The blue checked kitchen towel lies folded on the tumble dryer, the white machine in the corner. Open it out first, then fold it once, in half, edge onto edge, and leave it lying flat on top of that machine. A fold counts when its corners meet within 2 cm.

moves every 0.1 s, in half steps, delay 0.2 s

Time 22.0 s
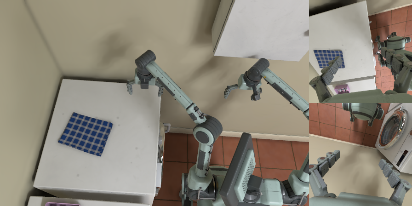C562 R609754394500600500400500504116e667709334 L497740387500600500600500496116e555705331

hold
R500496500 L500496500
R500482500e500482500 L500482500e500482500
R500466500e500464500 L500466500e500464500
R500454500e500456500 L500454500e500456500
R500448500e498458502 L500448500e496460501
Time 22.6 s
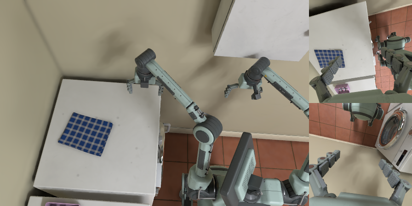C562 R608750394500600500400500504116e667705334 L497736387500600500600500496116e555701331

R500450500e498460500 L500450500e496460501
R500460500e500460500 L500460500e500460500
R500462500e500460500 L500462500e502460500
R500462500e500460500 L500462500e502460500
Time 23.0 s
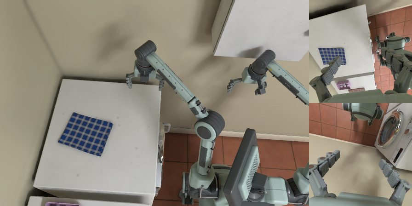C562 R608739394500600500400500504116e666696334 L497725387500600500600500496116e554692331

R500464500e502460500 L500464500e502460498
R500474500e504460499 L500474500e505458497
R500488500 L500488500
hold
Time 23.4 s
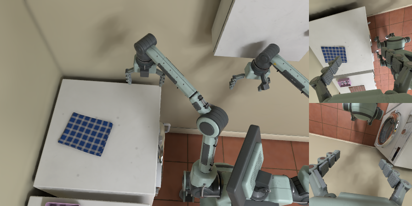C562 R608732394500600500400500504116e667687334 L497718387500600500600500496116e555683331

hold
hold
hold
R492508501502514502460e506502503 L489514490500514498460e504498499
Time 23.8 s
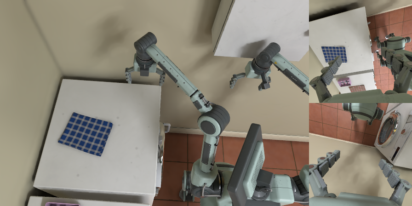C562 R608732394500600500400500504116e667687334 L497718387500600500600500496116e555683331

R481516503505532507460e513504508 L479530482502528498460e507498497
R475522506507544509460e516506511 L468542474504538499460e507498497
R469526505509550510500e516508511 L463548467505546497460e502500500
R465530504508554512500e509504506 L459554465503550496460e495500503
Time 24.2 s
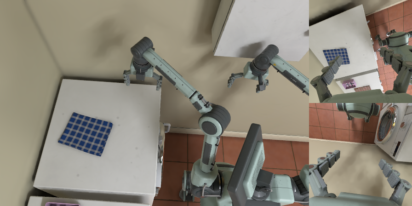C562 R606734395497600503402496520116e668687335 L494722385501600501598499481111e555682331

R464530506508558512460e504500499 L457556464503552496460e489502504
R466530507510558512460e499498496 L457556464505554497460e487504506
R466530507510558512460e491494490 L457556464504554499460e482506509
R464530506508558513460e489496494 L457556464504552499460e478508510
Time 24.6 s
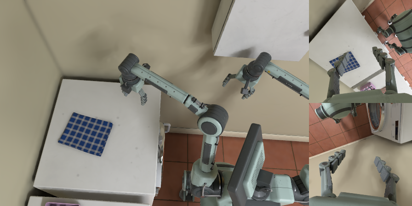C562 R598741396492599511420487558084e670688336 L485734377505600503584498446074e554682331

R464530506508558513460e483496493 L457556464505552497462e473508514
R467530505508558512460e480498497 L458558462505554497500e469512515
R467530505510560512463e480500501 L458556462504554499500e467512517
R464532506510558516500e476500500 L460554463502554498500e462512512
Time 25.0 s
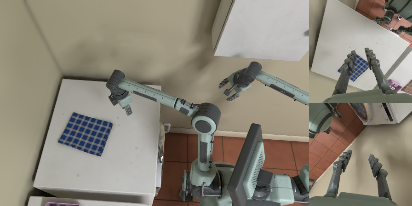C562 R590748397491597523459475588043e665687335 L474748368510599505551499414020e547685334

R462530508507556519500e471498493 L459550465501554496500e454514508
R462530508506554525500e478502500 L459548465501554494500e450516508
R460530507505554529500e484502499 L459546465499554496500e448514497
R460532507505552531500e483502503 L461542467499554496500
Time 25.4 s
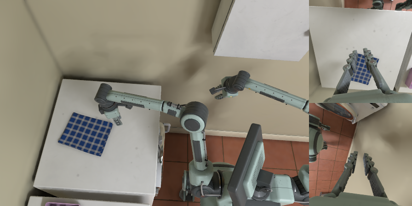C562 R583754399491594532498468595020e661687334 L466758361514599502517499401020e540687335

R460532507507552530500e478500498 L461542467499554494500e450516496
R458532507507552530500e474502500 L461544465499554494500e456522509
R460532509507552532500e474508508 L461544465497554495500e457520501
R460532507507552532500e475512514 L461542465499552496500
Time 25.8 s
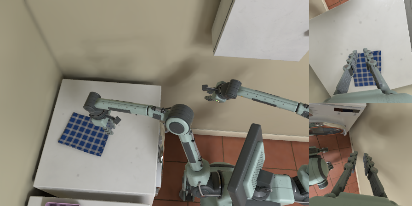C562 R574762400485590542542468585020e656687335 L457768353518598494476499403020e528690334

R460532507505552531500e471516515 L461544465499552496500
R462530508505548529500e467516513 L461546465499552496500
R464528508503544529500e468516511 L461550469499548496500e463524502
R469524505502538527500e474516512 L461550469498542498500e469528515
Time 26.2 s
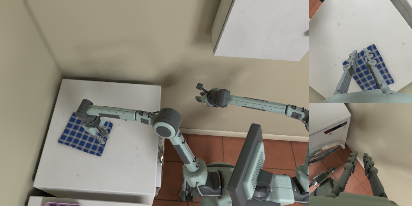C562 R565769402483584552578479560020e650690337 L449778345518597486440499420020e518694332

R475520506502532525500e482516513 L463552469498536500500
R479518505501524520500e487514514 L470546475498528500500
R483512503499516516500e488508508 L479534482498522500500
R491506503501510508500e492502501 L489518490500512500500
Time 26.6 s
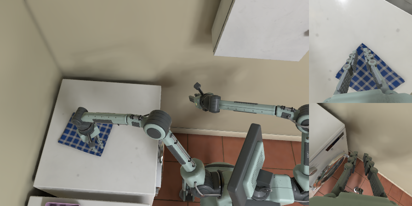C562 R558774404482580558593495536020e644693340 L440789339515597480418500442020e510700333

Re498500500 L497506495
R500500498500500500500 L500500500500500502500
hold
L502502500
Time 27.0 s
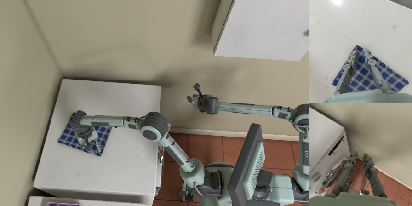C562 R557775404482579559595500530020e642694341 L438793337513597478414500449020e507702332

L505512497
L509522493
L507524495
L502514498
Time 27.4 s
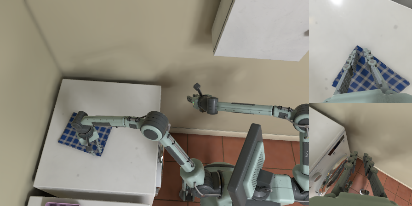C562 R557775404482579559595500530020e642695341 L439795336513597478414500449020e507702333

L502508500
L502504500
hold
L504504499
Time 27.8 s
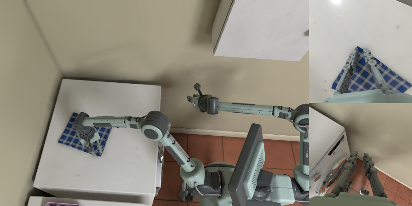C562 R557775404482579559595500530020e642694341 L439796336512597478414499449020e507702333

L516504499500494498500
L529504497500486498500
L539504496500482498500
L543502499500480498500
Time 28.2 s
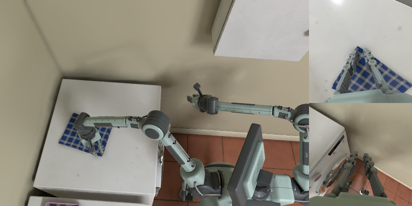C562 R557775404482579559595500530020e642695341 L441796336513597479416500446020e508701333

L545502499498480498500
L547504498498480500500
L549504500500478500500
L553504501500478498500
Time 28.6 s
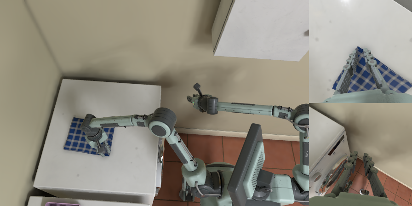C562 R557775404482579559595500530020e642695341 L450796336516597480424500435020e514698334

L554504503500478498500
L558504508500476498500
L559504512498474498500
L560504514498472498500
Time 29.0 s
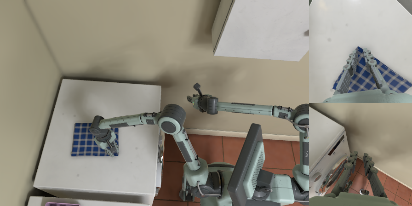C562 R557775404482579559595500530020e642695341 L461796336518597484436499423020e522694336

L562504519500472498500
L563504523501472496500
L562504527501470496500
L560504530500470498500
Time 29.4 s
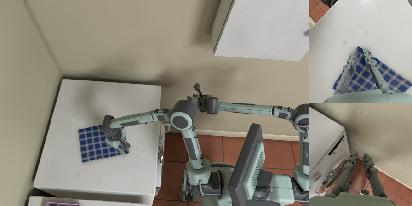C562 R557775404482579559595500530020e642695341 L476796340522597489456499410020e534691340

L559504536500470498500
L558504540500468498500
L555504546500466498500
L551504549500468498500
